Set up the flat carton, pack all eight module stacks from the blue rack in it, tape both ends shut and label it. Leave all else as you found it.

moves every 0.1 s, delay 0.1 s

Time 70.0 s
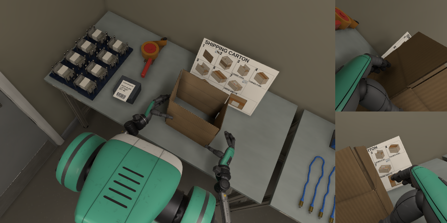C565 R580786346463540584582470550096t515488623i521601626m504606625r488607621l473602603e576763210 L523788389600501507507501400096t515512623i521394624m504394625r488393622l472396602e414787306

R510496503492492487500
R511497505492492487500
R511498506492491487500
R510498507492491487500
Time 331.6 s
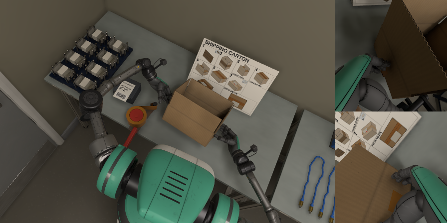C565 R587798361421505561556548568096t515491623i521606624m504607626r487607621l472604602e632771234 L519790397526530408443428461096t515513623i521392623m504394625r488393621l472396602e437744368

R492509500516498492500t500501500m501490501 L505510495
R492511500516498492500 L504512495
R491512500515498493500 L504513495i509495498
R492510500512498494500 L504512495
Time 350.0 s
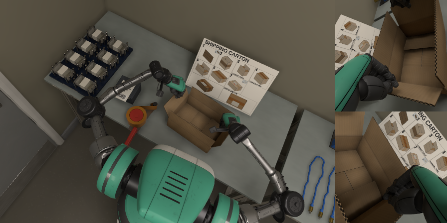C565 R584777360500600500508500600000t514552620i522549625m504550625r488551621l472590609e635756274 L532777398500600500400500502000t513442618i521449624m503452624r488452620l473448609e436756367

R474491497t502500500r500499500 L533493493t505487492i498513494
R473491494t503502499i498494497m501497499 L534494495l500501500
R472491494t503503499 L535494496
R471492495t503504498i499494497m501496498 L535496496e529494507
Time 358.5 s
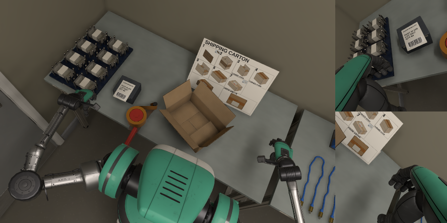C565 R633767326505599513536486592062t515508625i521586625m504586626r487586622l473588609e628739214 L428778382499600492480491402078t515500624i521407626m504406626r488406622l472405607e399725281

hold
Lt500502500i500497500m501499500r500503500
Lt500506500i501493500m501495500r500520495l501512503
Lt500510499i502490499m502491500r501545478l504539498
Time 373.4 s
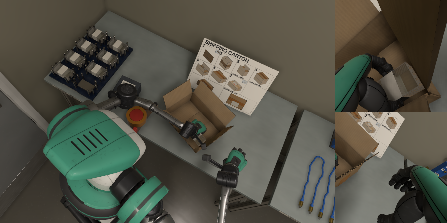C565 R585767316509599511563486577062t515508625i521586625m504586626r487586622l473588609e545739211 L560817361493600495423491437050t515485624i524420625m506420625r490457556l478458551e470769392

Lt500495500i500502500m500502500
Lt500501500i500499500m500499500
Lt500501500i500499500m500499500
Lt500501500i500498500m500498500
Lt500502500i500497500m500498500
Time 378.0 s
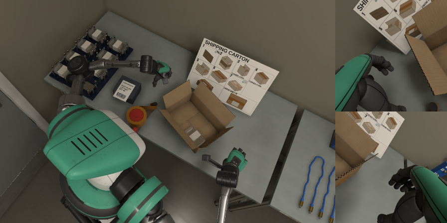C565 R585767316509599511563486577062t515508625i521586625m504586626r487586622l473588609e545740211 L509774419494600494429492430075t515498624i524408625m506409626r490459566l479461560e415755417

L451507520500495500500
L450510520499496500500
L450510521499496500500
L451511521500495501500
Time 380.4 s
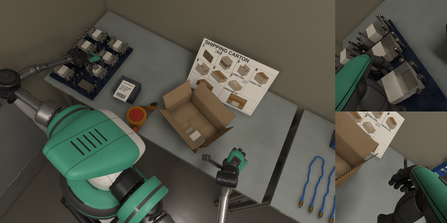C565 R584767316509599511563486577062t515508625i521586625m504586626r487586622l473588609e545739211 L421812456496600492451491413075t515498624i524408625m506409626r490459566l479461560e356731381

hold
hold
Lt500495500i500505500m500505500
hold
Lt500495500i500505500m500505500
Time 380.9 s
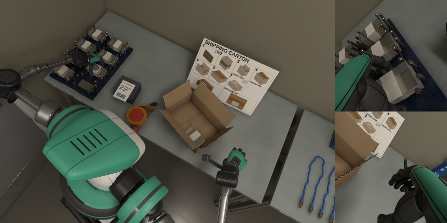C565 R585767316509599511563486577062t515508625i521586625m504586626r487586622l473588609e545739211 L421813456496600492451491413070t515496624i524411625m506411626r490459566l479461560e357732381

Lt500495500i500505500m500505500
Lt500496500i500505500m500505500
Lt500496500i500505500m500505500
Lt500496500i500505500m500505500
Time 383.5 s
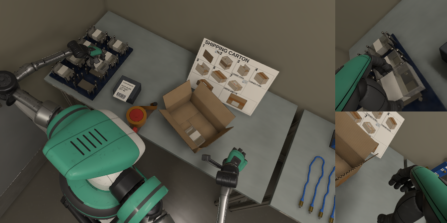C565 R584767316509599511563486577062t515508625i521586625m504586626r487586622l473588609e545739211 L428793453495600493447492416050t515486624i523421625m506421626r490458556l478459551e355731378

L544478481500504500500
L544480481499503500500
L544481481499503500500
L544483481500504500500
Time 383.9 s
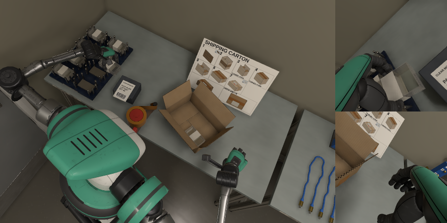C565 R585767316509599511563486577062t515508625i521586625m504586626r487586622l473588609e545739211 L446785445495600493443491419050t515486624i523421625m506421626r490457556l478459551e359734386

L544485481500504500500
L543486480500504500500
L544487479500504500500
L547488479500504500500
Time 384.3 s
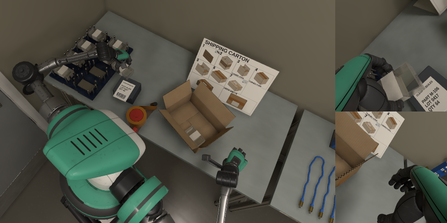C565 R585767316509599511563486577062t515508625i521586625m504586626r487586622l473588609e545739211 L462779438494600493439491422050t515486624i523421625m506421626r490457556l478459551e369741398

L549489480500504500500e545521531
L549490481500504500500
L548490481500504500500
L547492480500504499500
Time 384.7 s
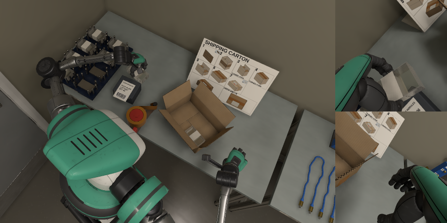C565 R585767316509599511563486577062t515508625i521586625m504586626r487586622l473588609e545739211 L484774429494600493434491425050t515486624i523421625m506421626r490457556l478459551e387750411

L547492480500505499500
L548493480500505500500
L548494481500505500500
L548494481500504500500e549498503
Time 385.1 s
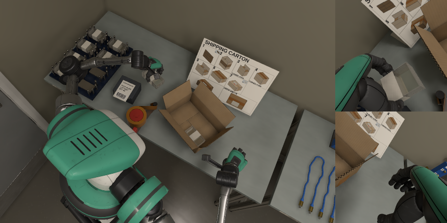C565 R584767316509599511563486577062t515508625i521586625m504586626r487586622l473588609e545739211 L504771421493600494429491430050t515486624i523421625m506421626r490457556l478459551e409754417

L536496485501503499500
L518497492501502499500
hold
hold
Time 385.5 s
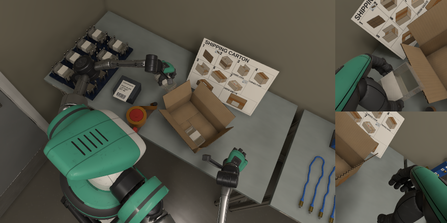C565 R585767316509599511563486577062t515508625i521586625m504586626r487586622l473588609e545739211 L517770416493600494426491433050t515486624i523421625m506421626r490457556l478459551e424754417

hold
hold
L517499491500502500500
L533498482500503500500
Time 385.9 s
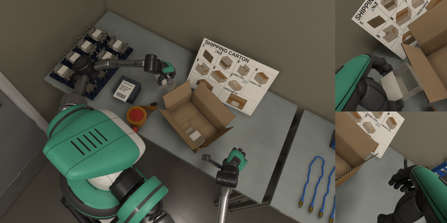C565 R584767316509599511563486577062t515508625i521586625m504586626r487586622l473588609e545739211 L516770416494600494426492433050t515486624i523421625m506421626r490457556l478459551e424754417

L538499475500503500500
L532501473500502500500
L526502469
L523502467500501499500
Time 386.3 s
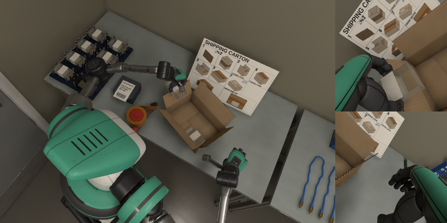C565 R585767316509599511563486577062t515508625i521586625m504586626r487586622l473588609e545739211 L531770406493600494424491436050t515486624i523421625m506421626r490457556l478459551e438753415

L521504465500501499500e525497491
L519507465500501500500
L514512467500501500500
L508519472500502500500
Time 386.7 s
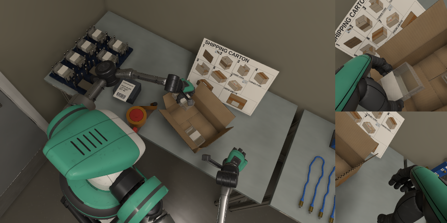C565 R585767316509599511563486577062t515508625i521586625m504586626r487586622l473588609e545739211 L539772391493600494423491437050t515486624i523421625m506421626r490457556l478459551e449753411

L502527483
L498531493
L496533498
L497532500
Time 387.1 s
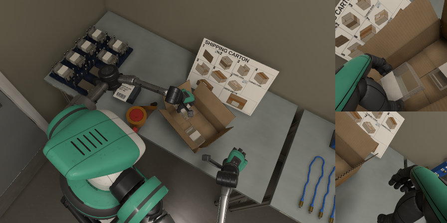C565 R585767316509599511563486577062t515508625i521586625m504586626r487586622l473588609e545739211 L540784385493600495422491438050t515486624i523421625m506421626r490457556l478459551e451758409

L499531500
L500531500e494511500
L500530500
L499530500
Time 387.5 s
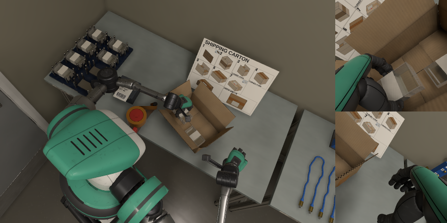C565 R585767316509599511563486577062t515508625i521586625m504586626r487586622l473588609e545739211 L540797385493600495422491438050t515486624i523421625m506421626r490457556l478459551e448764409

L499529500
L499528500
L499524500
L500520499
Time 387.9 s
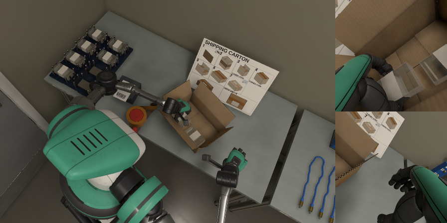C565 R585767316509599511563486577062t515508625i521586625m504586626r487586622l473588609e545739211 L540808385493600495422491438050t515486624i523421625m506421626r490457556l478459551e446769409

L500517500
L500514500
L499511501
L500507500
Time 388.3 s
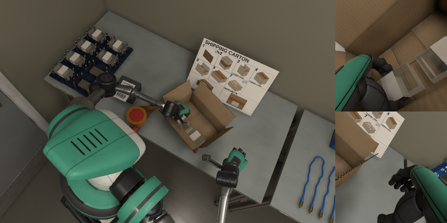C565 R585767316509599511563486577062t515508625i521586625m504586626r487586622l473588609e545739211 L540816385493600495422491438050t515486624i523421625m506421626r490457556l478459551e445772408

L500503500
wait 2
L499500500t501491499i500504500m499505499
Lt500499500i500501500m500501500
Lt500501500i500499500m500499500
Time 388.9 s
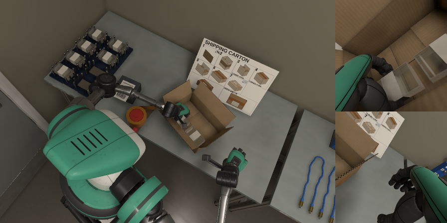C565 R585767316509599511563486577062t515508625i521586625m504586626r487586622l473588609e545739211 L540817385493600495422491438051t516487624i523421626m506421626r490457556l478459551e445773407

Lt500501500i500498500m500498500
Lt500502500i500498500m500498500
Lt500503500i500497500m500497500
Lt500504500i500497500m500497500
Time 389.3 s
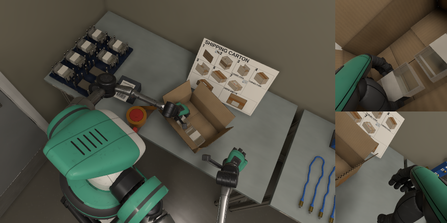C565 R585767316509599511563486577062t515508625i521586625m504586626r487586622l473588609e545739211 L540818385493600495422491438055t516489625i524419626m506419626r490457556l478459551e445773407

Lt500504500
Lt500504500
hold
hold
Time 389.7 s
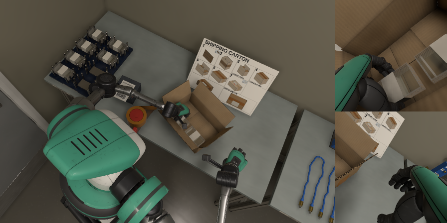C565 R585767316509599511563486577062t515508625i521586625m504586626r487586622l473588609e545739211 L540817385493600495422491438061t516492625i524416626m506416626r490457556l478459551e445773407

hold
Lt499501499
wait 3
L500493499e501494502
L500486499
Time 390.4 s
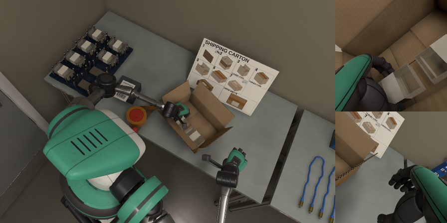C565 R585767316509599511563486577062t515508625i521586625m504586626r487586622l473588609e545739211 L540817385493600495422491438061t515493624i524416626m506416626r490457556l478459551e445773407

L499479500
L499474500t500499501
L501466501
L502461502t500498501m500499500r500501502l500501502
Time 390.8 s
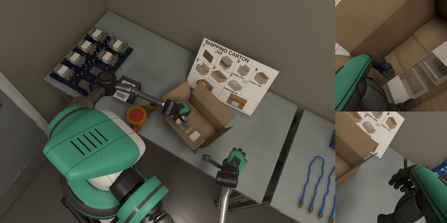C565 R585767316509599511563486577062t515508625i521586625m504586626r487586622l473588609e545739211 L539811385493600495422491438062t515493624i524416626m506416626r490457556l478459551e446770409

L502459502t500498500r500501504l500501503
L502459502e508480502
L504457503r500501506l501501505
L505457503m500501500
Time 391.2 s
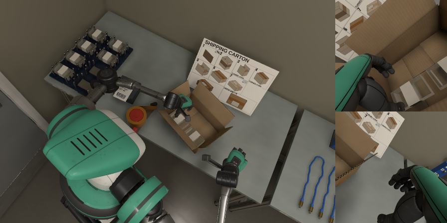C565 R585767316509599511563486577062t515508625i521586625m504586626r487586622l473588609e545739211 L540794386493600495422491438060t515491625i524416626m506415626r490459559l478460554e449763409

L504472501r500501505l500500503
L501489500r500500502l500500502
Lr500500502
hold
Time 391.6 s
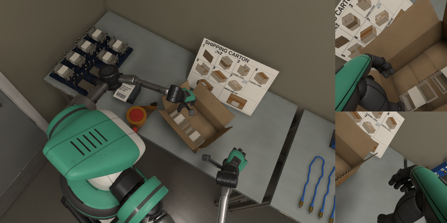C565 R585767316509599511563486577062t515508625i521586625m504586626r487586622l473588609e545739211 L542782386493600495422491438059t515491624i524416626m506416626r490460565l478460558e452757409

Ll501500501
hold
L498493507500499499500t500506500i500494500m500494500
L493482520501498499500t500508500i500492500m500492500
L484477532502497499500
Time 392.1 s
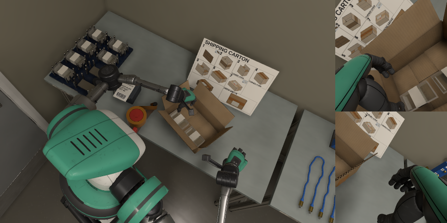C565 R585767316509599511563486577062t515508625i521586625m504586626r487586622l473588609e545739211 L541781387493600494422491438061t515491624i524415626m506415626r490460566l479460559e451757409

L476482540502497499500
L470489543501498499500t500501500e463496514
L467493543501498499500
L465496541502497499500
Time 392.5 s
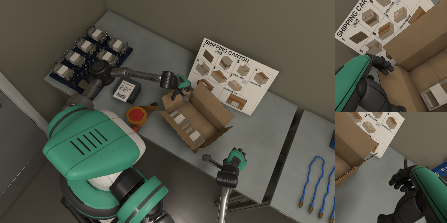C565 R585767316509599511563486577062t515508625i521586625m504586626r487586622l473588609e545739211 L534774400495600497424494435075t515498624i524408626m506409626r490460566l479460559e440755414

L463499538502496498500
L460501535503496498500
L457503532503496498500e449499501
L455505530503495498500
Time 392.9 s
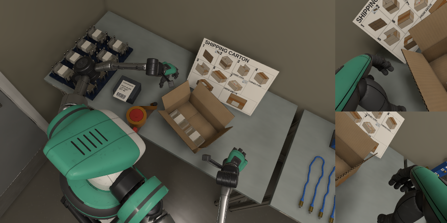C565 R585767316509599511563486577062t515508625i521586625m504586626r487586622l473588609e545739211 L518773419498600499427498431075t515498624i524408626m506408626r490460566l479460559e422755417

L455506529503495498500
L455508528502495498500
L456508529502495498500
L457510530503495498500
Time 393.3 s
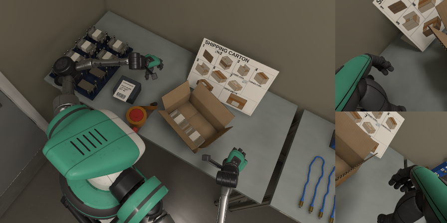C565 R584767316509599511563486577062t515508625i521586625m504586626r487586622l473588609e545739211 L501775430501600503432503427075t515498624i524408626m506408626r490460566l479460559e400754415

L457511531503496498500
L456511530502496498500
L457511529502496498500
L459511528502496498500
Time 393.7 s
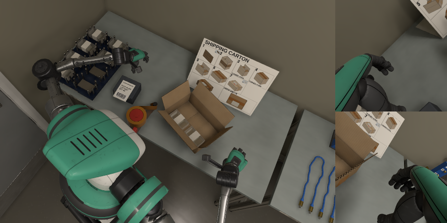C565 R585767316509599511563486577062t515508625i521586625m504586626r487586622l473588609e545739211 L481780444504600507437508423075t515498624i524408626m506408626r490460566l479460559e381749407

L460511528502496498500
L460512528502497499500
L460513528502497499500
L460514528502497498500e484489482
